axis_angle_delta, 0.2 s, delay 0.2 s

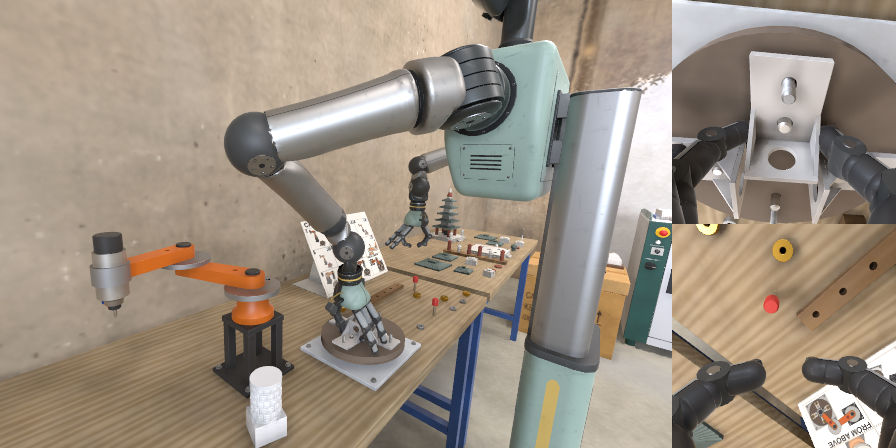R 393 -325 181, 0 0 -100, 63 78 0, 22, tips 0 -21 129, 23 101 130, 0 19 131, -23 102 129. L 305 186 69, 0 -14 -99, 100 2 -1, 43, tips 0 31 144, 23 -81 144, 0 -29 146, -23 -78 145. Base. Camera -128 801 496, 62 -76 -19, -77 -64 4

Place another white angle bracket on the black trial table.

right position: 0.0 0.0 0.0; gripper: 2.3; thumb: 0.0 0.0 0.0; index: 0.0 0.2 -0.1; middle: 0.0 0.1 0.0; ring: 0.0 -0.1 0.0
left position: 0.0 0.0 0.0; rotation: 0.56 -0.79 0.26 0.1; gripper: 5.7; thumb: 0.0 0.9 0.0; index: 0.0 -0.8 -0.5; middle: 0.0 -0.9 0.0; ring: 0.0 -0.9 -0.5
base: 0.0 0.0 0.0
